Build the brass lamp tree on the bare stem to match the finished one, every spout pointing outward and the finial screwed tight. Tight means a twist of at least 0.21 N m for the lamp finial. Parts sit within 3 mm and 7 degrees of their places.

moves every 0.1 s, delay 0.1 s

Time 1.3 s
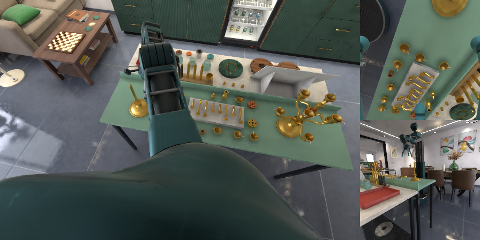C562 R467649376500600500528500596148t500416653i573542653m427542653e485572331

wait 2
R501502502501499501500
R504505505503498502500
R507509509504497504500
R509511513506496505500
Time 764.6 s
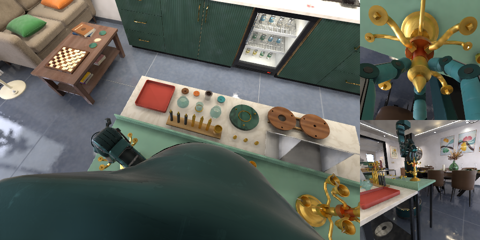C562 R429670301500600500591500458027t500477652i519511652m482510652e491643258

Rt500498500i501501500m499501500
Rt500498500i502501500m499501500
Rt500496500i504502500m495503499
Rm495503499
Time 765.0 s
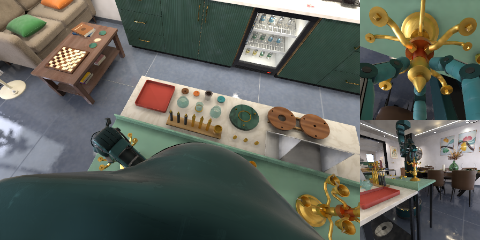C562 R429669301500600500591500458033t500474653i521512652m479512653e490643258

hold
Rm499501500
R500500500500498500500
R500500500500491500500
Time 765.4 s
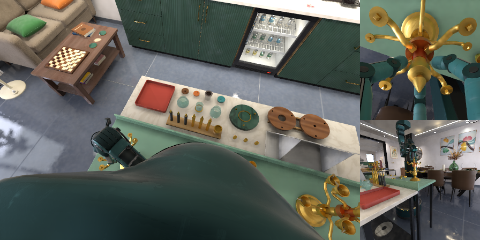C562 R429669301500600500591500458041t500471653i524514652m475515652e490643258

R501500500500482500500
R501500500500474500500
R501500500500469500500
R500500500499466500500
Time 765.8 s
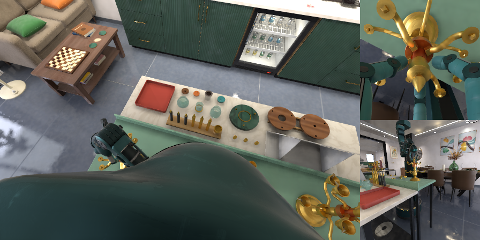C562 R429669301500600500598500480040t500471653i524514652m475514652e490643259

R500500500499464500500
R499499500500465500500
R500499500500466500500
R500500500500471500500
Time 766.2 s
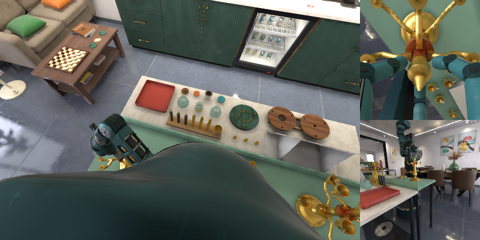C562 R429669301500600500596500529040t500471653i524514652m475514652e487642264

R500500500499476500500
R500500500499486500500
hold
hold
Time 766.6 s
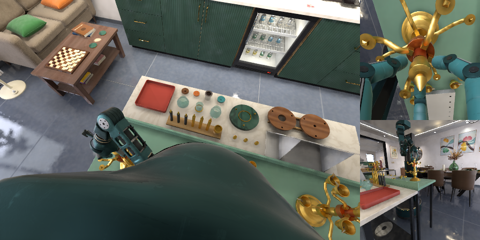C562 R429669301500600500581500559040t500471653i524514652m475514652e484640268

hold
Rt500506500i496497500m504498500
hold
Rt500506500i496497500m504498500
Rt500506500i495497500m504498500
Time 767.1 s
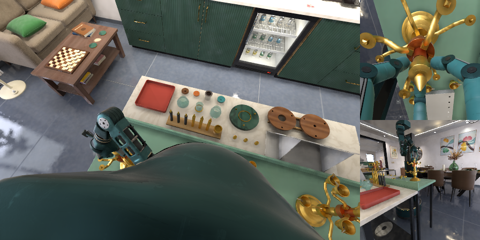C562 R429669301500600499580501559034t500476653i522513653m478513652e484640268

Rt500501500i500500499
Rt500500499i500500499m504498500
R501500500500504500500t500504499i497498499m501500500
R501500500500511500500t500510496i489493496m507496496
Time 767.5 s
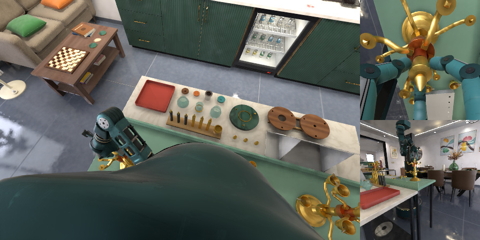C562 R429669301500600499580501559030t500477653i522512653m481511652e484640269

R500500500500518500500t500515494i483490492m513492493
R500501500500523500500t500515493i483490491m514492492
R501500500501526500500t500516493i481489491m516491492
R501500500501528500500t500516493
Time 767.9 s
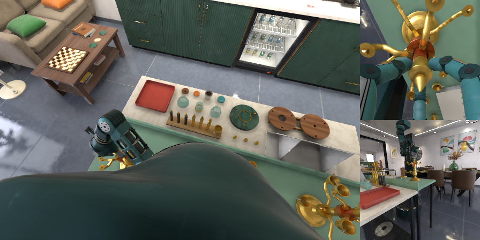C562 R429669301500600499593501536027t500478653i520511652m482511651e487642265

R501500500500530500500t500517492i481488490m517490491
R501500500500531500500t500518492i479487489m518489490
R501500500500530500500
R501500500500528500500
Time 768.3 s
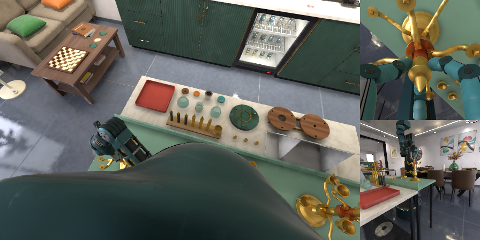C562 R429669301500600500600500499026t500479653i519511652m482510652e489643261

R501500500500525500500
R502500500500521500500
R502500500500515500500
hold
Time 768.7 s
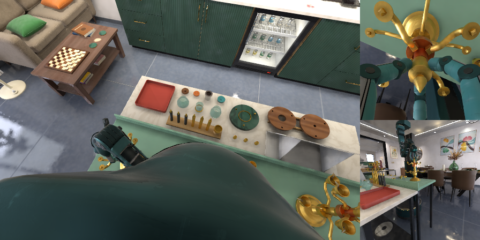C562 R429669301499600500593501464026t500478653i519511652m482510652e491643258

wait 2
Rt500509496i489493495m509494495
Rt500501500i499500500m501500500
Rt500499500i501500500m499500500
Rt500499500i501501500m499501500
Rt500499500i502501500m498501500
Rt500498500i502501500m498501500
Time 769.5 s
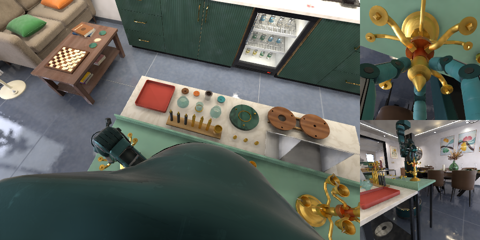C562 R429669301499600500591501458031t500475653i521512653m480511652e491644258

Rt500495499i504502500m495503500
R500500500m496502500
hold
Rt500500499
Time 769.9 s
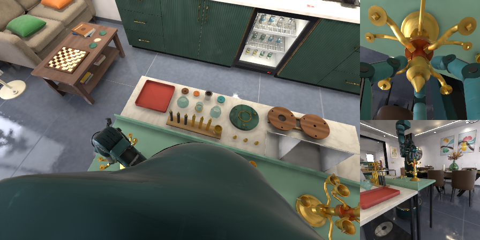C562 R429669301499600500591500458040t500471653i524514653m476514652e491644258

R499500500500495500500t500501500
R499500500500487500500
R500500500500478500500
R501500501500471500500
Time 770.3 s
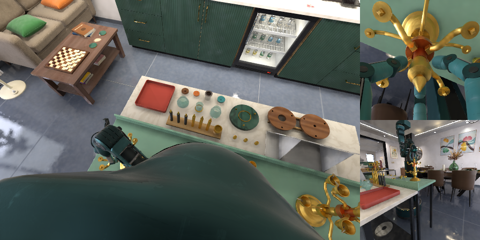C562 R429669301500600500597500474040t500471652i525514653m475514652e490643259

R500500501500467500500
R500500500500465500500
R500499500500464500500
R500500500500465500500
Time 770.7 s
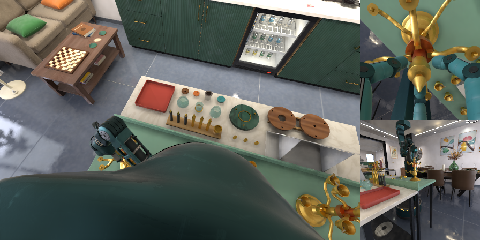C562 R429670301500600500599500517040t500471652i525514653m475514652e488643262

R500500501500469500500
R500500501500473500500
R500499501499481500500
R500500500
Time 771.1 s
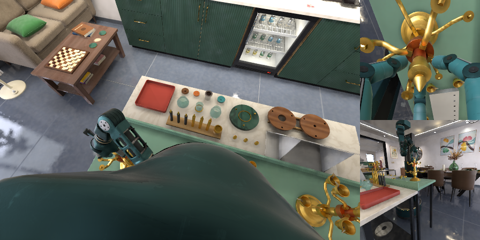C562 R429669301499600500583500556040t500471652i525514653m475514652e485641267

hold
hold
hold
Rt500505500i495497500m503498501
hold
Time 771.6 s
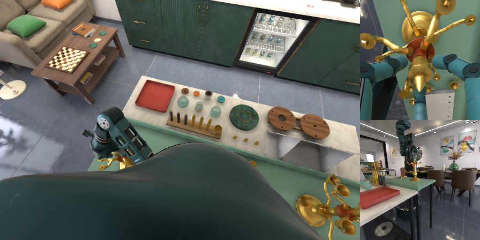C562 R429670301500600499581501559040t500472652i525514653m476514652e484640268

Rt500505500i495497500m504498500
Rt500505500i495497500m505497500
Rt500500499i499499500m505497500
Rt500499500m505497500
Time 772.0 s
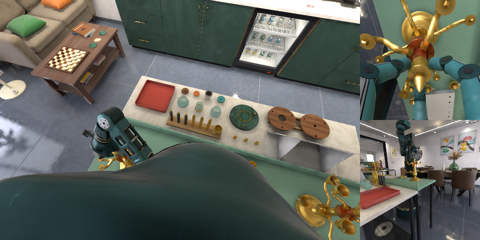C562 R429669301500600499581501559030t500477653i520512654m480511653e484640268

R501500500500503500500t500505498i493496497m504498498
R500500500500510500500t500512496i486492493m511494494
R500500500500518500500t500515495i482489491m514492492
R500500500500523500500t500513495i483490492
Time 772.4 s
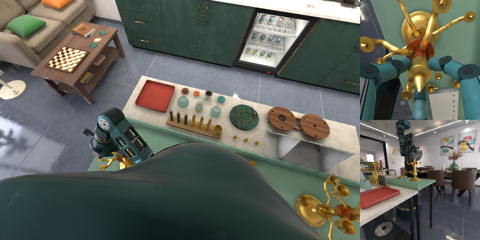C562 R429670301500600499586501551027t500477652i519511653m482510653e485641268

R500500500501526500500
R500500500501528500500i484490492
R500500500500530500500i484490492
R500500500500530500500
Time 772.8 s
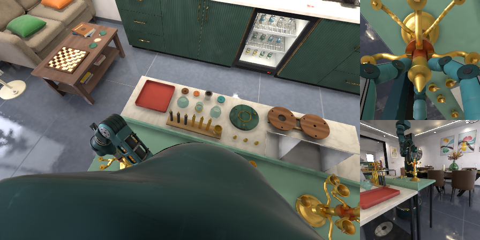C562 R428670301500600500599500516027t500478652i519511653m482510652e488642264

R500500500500530500500
R500499500500528500500
R500499500500525500500
R500499500501521500500
